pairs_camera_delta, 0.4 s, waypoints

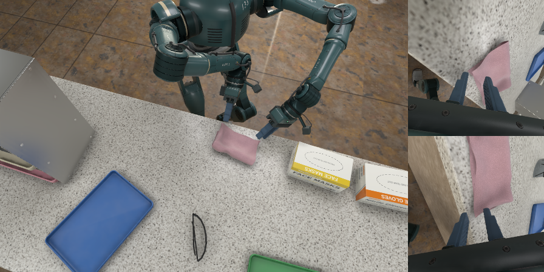R 88 -73 992, -18 90 39, -22 35 -91, 28. L 214 -3 956, -58 61 54, -68 1 -74, 29. Camera 891, -1 -45 -89

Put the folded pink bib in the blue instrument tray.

R: position x=+1 y=+2 z=-7 rotation rx=-1.3 ry=+5.5 rz=+2.6 grip=+12 | L: position x=+13 y=-8 z=-2 rotation rx=+0.0 ry=+0.2 rz=+0.0
